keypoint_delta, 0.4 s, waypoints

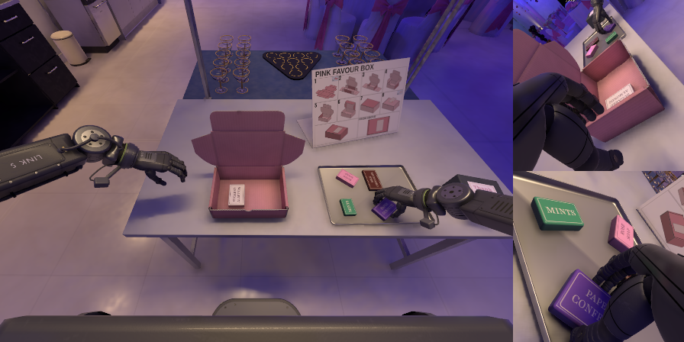R 428 615 308, 0 100 0, -59 0 81, 48, tips 13 5 105, 18 66 105, 3 66 106, -11 65 102, -23 68 92. L -241 479 326, 17 98 3, -97 17 -17, 44, tips 13 -11 104, 17 -68 105, 4 -68 105, -10 -68 102, -23 -70 92. Base. Head 0 53. Camera 1414, 0 80 60, 100 0 0

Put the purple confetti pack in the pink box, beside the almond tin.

R499500500491500515513500485t501521498i499488498m500493499r500498500l499492499 L500500500500500500501500500t500500500r500500500l500501500 B500499500 E503498
